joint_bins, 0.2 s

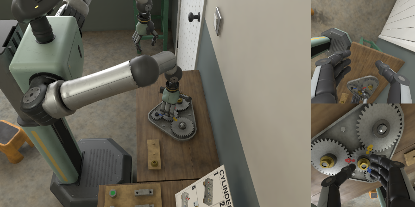R joints 111 -2 -129 90 -53 23 -65, 514 6 61, -3 -6 -100, -40 -91 6, 36, tips 0 -28 145, 23 25 147, 0 26 147, -23 26 147. L joints 136 66 -127 129 -84 17 -13, 400 339 192, 0 0 -100, 95 31 0, 60, tips 0 40 145, 23 -38 147, 0 -38 147, -23 -38 147. Torso joints 701. Base. Camera 432 -778 1093, 1 62 -78, 100 -2 -1

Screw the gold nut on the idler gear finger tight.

129 127 129 132 127 122 53 72 128 128 128 128 128 128 128 128 128 128 128 128 128 128 128 128 128 127 128 119 128 128 128 128 128 128 128 128 128 128 128 128 129 128 128 128
